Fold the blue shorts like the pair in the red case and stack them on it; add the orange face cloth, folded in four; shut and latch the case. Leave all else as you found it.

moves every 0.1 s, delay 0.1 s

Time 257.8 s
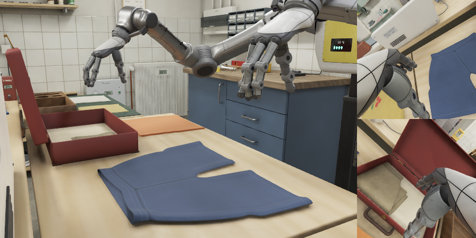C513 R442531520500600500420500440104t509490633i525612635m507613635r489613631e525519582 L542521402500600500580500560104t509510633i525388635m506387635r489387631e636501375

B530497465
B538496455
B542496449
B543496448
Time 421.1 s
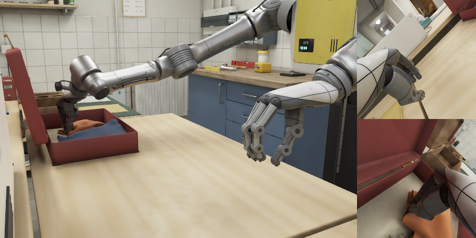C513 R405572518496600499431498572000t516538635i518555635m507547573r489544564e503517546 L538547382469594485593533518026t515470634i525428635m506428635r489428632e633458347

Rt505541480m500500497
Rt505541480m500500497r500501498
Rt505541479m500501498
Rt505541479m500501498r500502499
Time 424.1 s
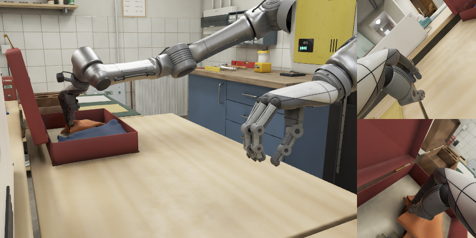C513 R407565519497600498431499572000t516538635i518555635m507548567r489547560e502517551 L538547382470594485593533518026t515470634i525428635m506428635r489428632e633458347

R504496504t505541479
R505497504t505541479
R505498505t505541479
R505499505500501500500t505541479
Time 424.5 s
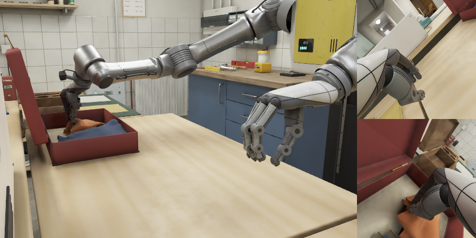C513 R408564521497600498431499572000t516538635i518555635m507548567r489547560e502517553 L538547382470594485593533518026t515470634i525428635m506428635r489428632e633458347

R504499505t505541479
R503499503t505541479
R503499502t505541479
Rt505541479
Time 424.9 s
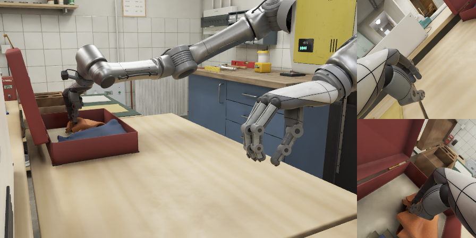C513 R410564522497600498431499573000t516538635i518555635m507548567r489547560e503518555 L538547382470594485593533518026t515470634i525428635m506428635r489428632e633458347

Rt505541479
Rt505541479
Rt505541479
R501501501t505541479
R501504501t505541479
R501506500t505541479
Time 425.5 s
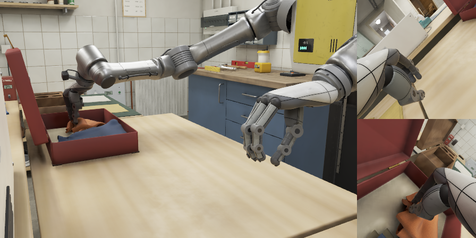C513 R410565522497600498431499573000t516538635i518555635m507548567r489547560e503518555 L538547382470594485593533518026t515470634i525428635m506428635r489428632e633458347

R501507500500499500500t505541479
R501507500t505541479
R502506501t505541479
R502504501t505541479
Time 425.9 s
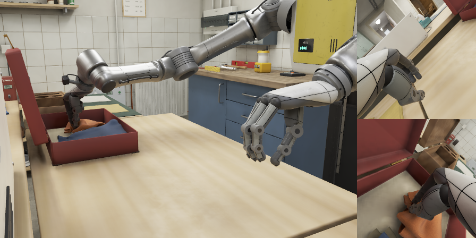C513 R410568522497600498431499572000t516538635i518555635m507548567r489547560e504520555 L538547382470594485593533518026t515470634i525428635m506428635r489428632e633458347

Rt505541479
Rt505541479
Rt505541479
Rt505541479
R501501501t505541479
R501503501t505541479
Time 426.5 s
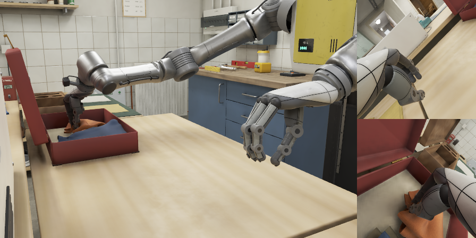C513 R410569522497600498431499572000t516538635i518555635m507548567r489547560e504520555 L538547382470594485593533518026t515470634i525428635m506428635r489428632e633458347

R501503501t505541479
R501502500t505541479
Rt505541479
R501500501t505541479
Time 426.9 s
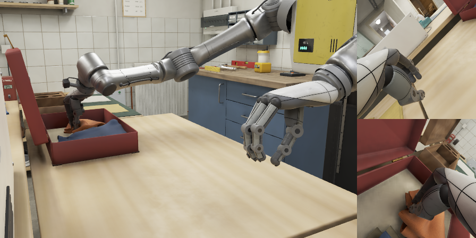C513 R410570522497600498431499572000t516538635i518555635m507548567r489547560e504521554 L538547382470594485593533518026t515470634i525428635m506428635r489428632e633458347

Rt505541479
Rt505541479
Rt505541479
Rt505541479
Rt505541479
Rt505536483i507466481m500500501r500499501
Rt501517493i502488493m500499506r500498504
Rt498493499i498518501m500498509r500499506
Rt497484500i498523500m500500506r500497508
Rt497482500i499524499m500500503r500498507
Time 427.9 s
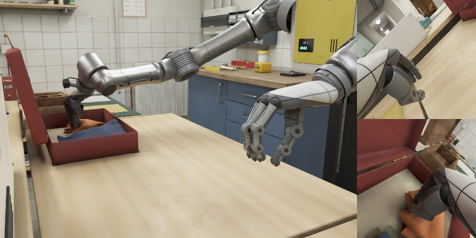C513 R410570522497600498431499572000t516537634i518559635m507547573r489545564e504521554 L538547382470594485593533518026t515470634i525428635m506428635r489428632e633458347

Rt497484500i499519499m500500502
R501499501t498489499i499513499
Rm499500504
Rt500501500i500504500
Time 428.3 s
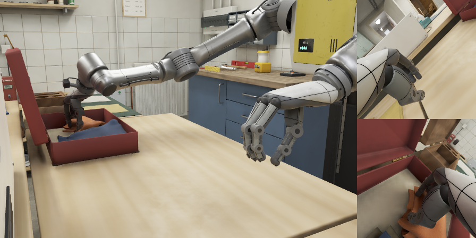C513 R410570522497600498431499572029t514520633i516584634m507547577r489543571e504521554 L538547382470594485593533518026t515470634i525428635m506428635r489428632e633458347

Rt501516499i501488500m500500501r500500499
Rt503530494i503474496m500500497r500500497
Rt504539487i505463489
Rt502527490i503474491m500500497r500500497
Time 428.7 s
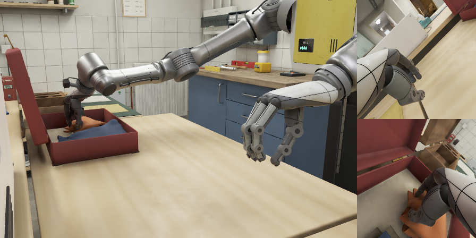C513 R410570522497600498431499572011t516534632i517574634m507547579r489543570e504521554 L538547382470594485593533518026t515470634i525428635m506428635r489428632e633458347

Rt500512497i501488497m500500497r500500497
Rt499504500i500496500m500500497r500500497
Rt499501501i500499501m500500497r500500497
Rt499499501i500500501m500500497r500501497
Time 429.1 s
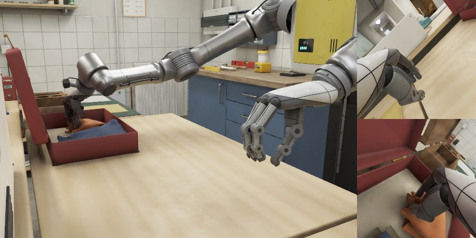C513 R410570522497600498431499572000t518543630i518565632m507547575r489543566e504521554 L538547382470594485593533518026t515470634i525428635m506428635r489428632e633458347

Rt499498501i499502501m500500497r500501497
Rt499498501m500501497r500501498
Rt499498501i499502500m500501499r500501500
Rt499498501m500500502r500501502
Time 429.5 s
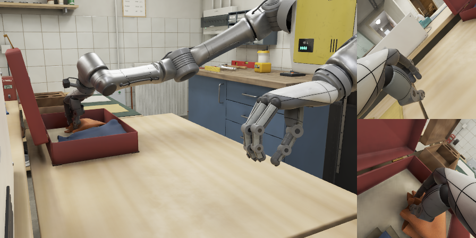C513 R410570522497600498431499572003t517540633i517569634m507548570r489544562e504521554 L538547382470594485593533518026t515470634i525428635m506428635r489428632e633458347

Rt499498501i499502501m500500504r500500503
Rm500499504r500499504
Rt500498501m500500504
Rt500499500m500500503r500499503
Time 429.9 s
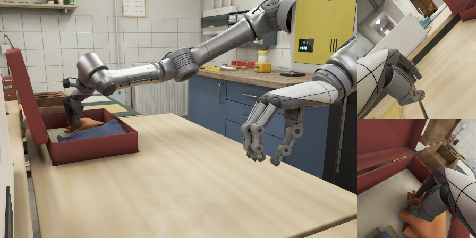C513 R410570522497600498431499572006t516538634i516571635m507547574r489544566e504521554 L538547382470594485593533518026t515470634i525428635m506428635r489428632e633458347

Rm500500503
Rr500500502
R501495501m500500502
R501488501r500500501
R501483501
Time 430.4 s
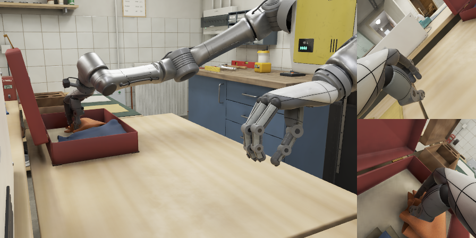C513 R410569522497600498431499572006t516537634i516571635m507547577r489544569e504520555 L538547382470594485593533518026t515470634i525428635m506428635r489428632e633458347

R501481501r500500501
R501480501
R501481501
R501485501
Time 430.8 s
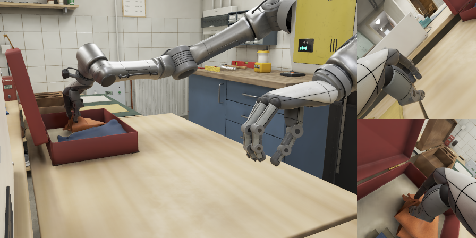C513 R410562522497600498431499572006t516537634i516572635m507547578r489544570e503518556 L538547382470594485593533518026t515470634i525428635m506428635r489428632e633458347

Rt499492501i500501500m500500502r500500501
Rt498488501i500505500
R501499500501500500500t498487500i500507500
hold
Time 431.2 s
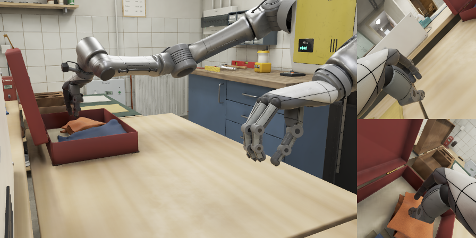C513 R410558522497600498431499572014t515530634i516573635m507546579r489544571e502517556 L538547382470594485593533518026t515470634i525428635m506428635r489428632e633458347

R501499501
Rt500501500i500499500
R501497501499498500500t500498500i500503500
R502493501499495501500t499494500i500506500
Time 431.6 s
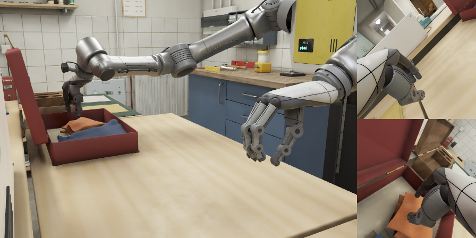C513 R410558522497600499431498572024t514523634i516578635m507547580r489544571e502517556 L538547382470594485593533518026t515470634i525428635m506428635r489428632e633458347

R503489501500492503500t499490500i500510500
R503487501500490503500t498489500i500510500
R503485501499488503500t498489500i500511500
R503483501499487503500t498489500i500511500
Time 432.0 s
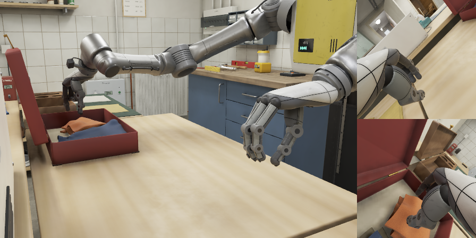C513 R411554522494600498423496564037t513514634i516588636m507547580r489544571e503517561 L538547382470594485593533518026t515470634i525428635m506428635r489428632e633458347

R503483501499486504500t498489500i500511500e502496522
R503482501499486504500t498490500i500510500
R502482500499486504500t498490500i500510500
R502482499499486504500t498490499i500509499
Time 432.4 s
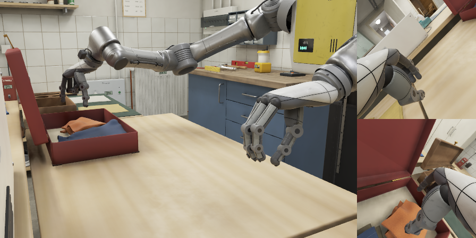C513 R411547521489599496412492547059t510500634i516603636m507547580r489544571e504516571 L538547382470594485593533518026t515470634i525428635m506428635r489428632e633458347

R501482498500486505500i500506499
R501481498500487505500
R501481498500487505500
R501482498500487505500
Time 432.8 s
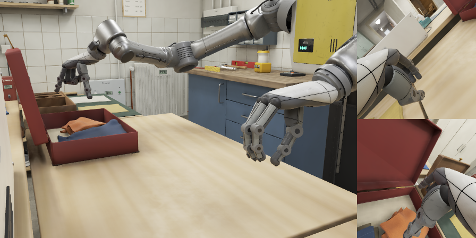C513 R411540520484598494406486530073t509490633i516612634m507547580r489544571e506514579 L538547382470594485593533518026t515470634i525428635m506428635r489428632e633458347

R500482498501487506500
R500481498501486506500
R501481498500486506500e501490514
R501481498500487505500
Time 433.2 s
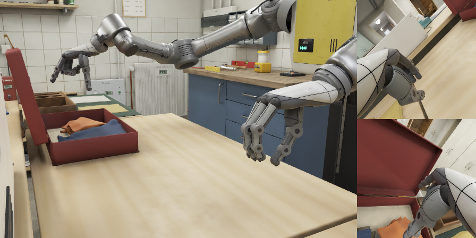C513 R411532519477597491403477508074t509490633i516612634m507547580r489544571e507512585 L538547382470594485593533518026t515470634i525428635m506428635r489428632e633458347

R500481498501487505500
R499481497501487506500
R499478496500487506500
R497476495500487506500
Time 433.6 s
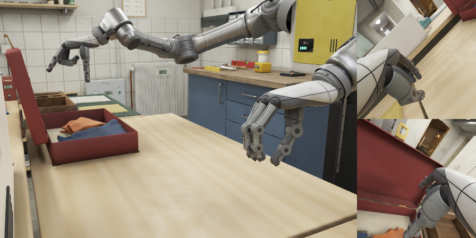C513 R410524517471595488405469488074t509490633i516612634m507547580r489544571e507507591 L538547382470594485593533518026t515470634i525428635m506428635r489428632e633458347

R494473493501487506500
R492470492501488507500
R492470492501490507500
R492472492501491506500
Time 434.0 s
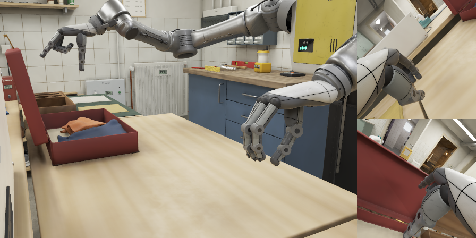C513 R407512514465592483413461470074t509490633i516612634m507547580r489544571e506502592 L538547382470594485593533518026t515470634i525428635m506428635r489428632e633458347

R493477493501493505500
R495483495500495504500
R498490498
R500496501500499501500
